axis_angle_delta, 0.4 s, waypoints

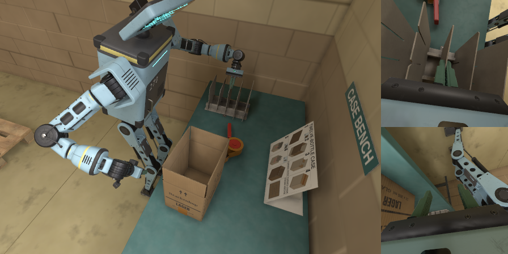R 140 -376 107, 5 57 -82, -100 9 0, 60. L 446 388 191, 0 -53 -85, -100 1 0, 2. Base. Camera 554 -892 1070, -20 67 -72, 95 32 4

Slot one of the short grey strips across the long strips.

right position: 0.0 0.0 0.0
left position: 0.5 0.0 15.8; rotation: 0.01 0.98 -0.21 0.9; gripper: 0.0
base: 0.0 0.0 0.0
